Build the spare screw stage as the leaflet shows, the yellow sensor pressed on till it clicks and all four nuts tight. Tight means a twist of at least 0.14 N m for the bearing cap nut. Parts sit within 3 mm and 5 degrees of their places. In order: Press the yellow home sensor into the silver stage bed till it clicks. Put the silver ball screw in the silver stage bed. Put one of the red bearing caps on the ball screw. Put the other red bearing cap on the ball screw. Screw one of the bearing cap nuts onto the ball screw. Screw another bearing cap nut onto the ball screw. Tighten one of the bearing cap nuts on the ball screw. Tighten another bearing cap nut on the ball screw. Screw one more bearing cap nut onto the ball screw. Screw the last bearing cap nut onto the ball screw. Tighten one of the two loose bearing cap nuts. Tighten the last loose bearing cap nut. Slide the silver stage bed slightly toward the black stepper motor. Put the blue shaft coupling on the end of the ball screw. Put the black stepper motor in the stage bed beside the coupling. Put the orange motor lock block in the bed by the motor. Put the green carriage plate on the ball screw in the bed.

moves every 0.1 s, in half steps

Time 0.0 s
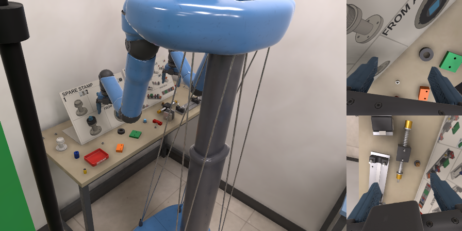C532 R505689642497600506404496527094e541657572 L418707568499600503600501490094e458658498

hold
R494500492502502501500 L509500495503504500500
R481504482505506507500 L523502488506508500500
R463508463510510513500 L546506473510514501500
R443512444513516522500 L572506458517524501500
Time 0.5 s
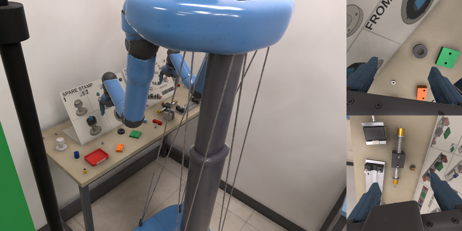C532 R500690638492599509405490531094e542659567 L423708566500600507599502484094e462661492

R430514431515520526500 L589508450522530502500
R425514424515520528500 L596510445522532502500
R424514426515520531500 L599512445522532505500
R426516430513520532500 L598510449523532506500
R440512444509516526500 L598510449523534506500
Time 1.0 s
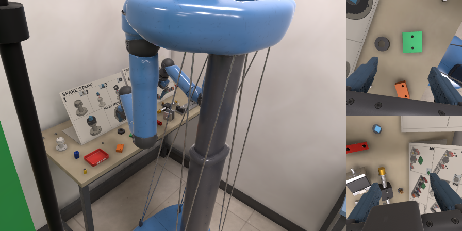C532 R478695617469591528421459545094e550663548 L452711550501595530588514454094e478663461

R458508462506510518500 L596510448522532508500
R477504481504506511500 L593510448522530508500
R491502492 L591510451524530509500
L576508459519524508500
R500500500 L550506472513516506500
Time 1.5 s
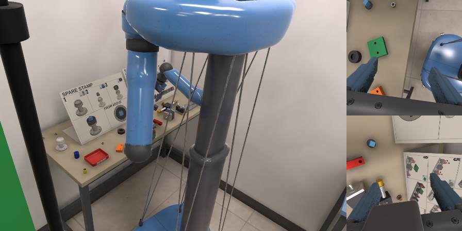C532 R474695613464588532426452547094e553663544 L475713536502588547571531437094e475653431

L527504486
hold
L503500503500502500500
hold
L500500500500500500460
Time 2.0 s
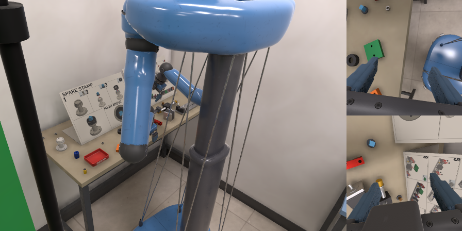C532 R474696613464588532426452547094e553663544 L477713536503587549570533436094e471652428

L492502494497506503460
L482504485492516509460
L465506470487532515460
L448508459482546521460
L441510453477554525467
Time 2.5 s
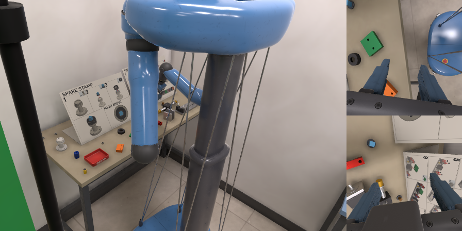C532 R474696613464588532426452547094e553663544 L469715530503592540549533420054e481652428

L437512450475560523500
L434512447475564523500
L430512444473568519500
L427512441470570517500
L424510441470574514500
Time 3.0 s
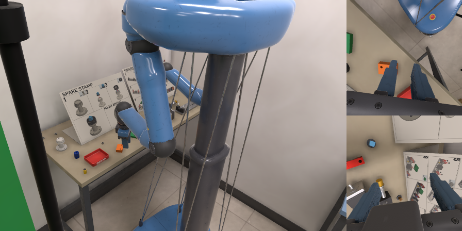C532 R474696613464588532426452547094e553663544 L449718513501599513480513403028e496655440

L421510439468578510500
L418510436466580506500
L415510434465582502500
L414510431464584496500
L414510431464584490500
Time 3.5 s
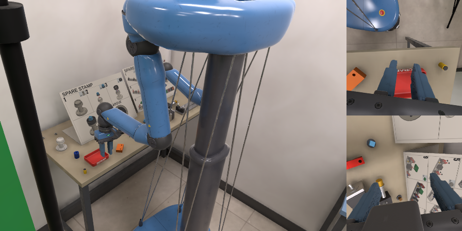C532 R474696613464588532426452547094e553663544 L426721496499598483417490445028e493660458

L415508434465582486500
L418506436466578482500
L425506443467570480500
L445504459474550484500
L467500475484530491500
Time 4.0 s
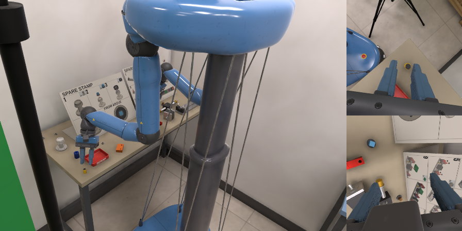C532 R474696613464588532426452547094e553663544 L408723481497591458400499504028e481663468

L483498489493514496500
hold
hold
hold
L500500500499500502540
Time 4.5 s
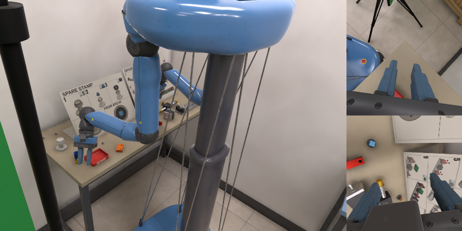C532 R474696613464588532426452547094e553663544 L407723481497590457400500508028e479663469

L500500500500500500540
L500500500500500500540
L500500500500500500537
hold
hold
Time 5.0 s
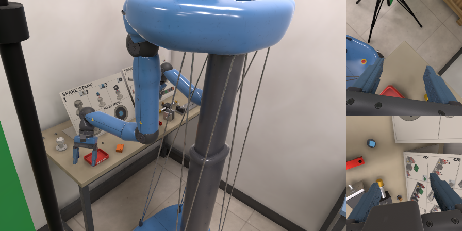C532 R474696613464588532426452547094e553663544 L407723481497590457400500508075e479663469

hold
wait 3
L486498514500500500460
L469498531500500500460
L445498553500502500460
L429500569
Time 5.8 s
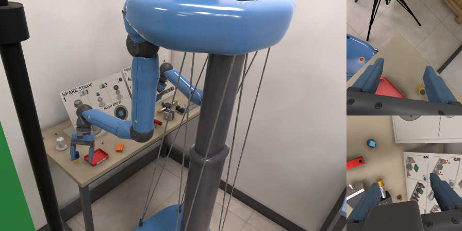C532 R474695613464588532426452547094e553663544 L402723485496590456400500508074e471663473

L437500559500500500460
L458498541
L482498519
L496498505
hold
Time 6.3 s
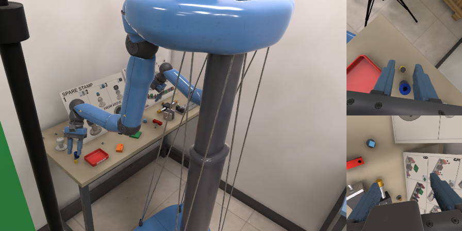C532 R474696613464588532426453547094e553663544 L390723497497590456400500509035e460662481

hold
hold
hold
hold
hold
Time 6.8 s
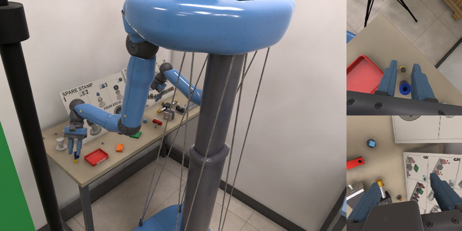C532 R474696613464588532426453547094e553663544 L390723497496590456400500509028e460662480

hold
hold
hold
L500508500
L500518500
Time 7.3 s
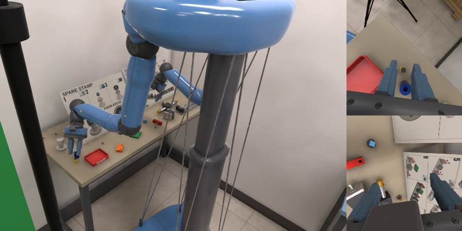C532 R474696613464588532426452547094e553663544 L390723497496590456400500509028e460662480

L497528500
L497534500
L500534500
L500530500
L500522500
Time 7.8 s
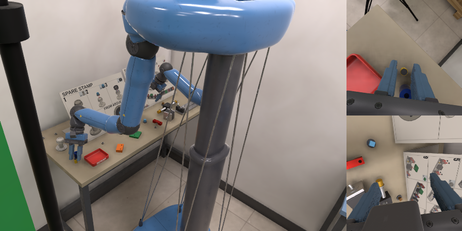C532 R474696613464588532426452547094e553663544 L390732497496590456400500509028e459662481

L500512500
L502506501
hold
hold
L500500500500500500472
hold
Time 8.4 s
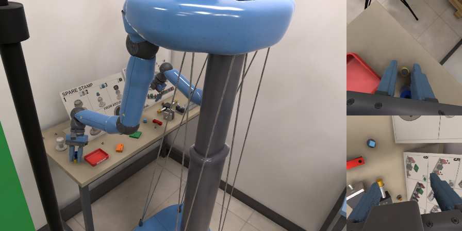C532 R474696613464588532426452547094e553663544 L390734497496590456400500509028e458662482

hold
hold
hold
L501498498
hold
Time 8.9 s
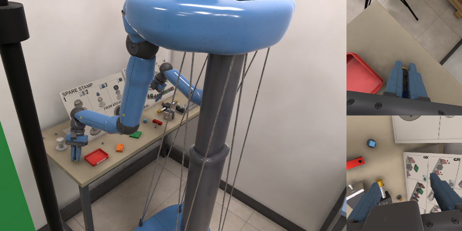C532 R474696613464588532426452547094e553663544 L390734497496590456400500509012e458662482

hold
hold
L500488500
L502472501502500501500
L509452508503494503500
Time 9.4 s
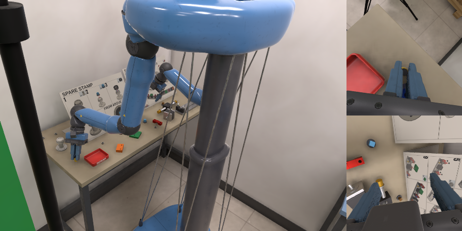C532 R474696613464588532426452547094e553663544 L391730497496590457400499508012e459662481

L523438516505484504500
L554450538511462509500
L585472558518440513500
L600484568521430512500
L600486571522428511500
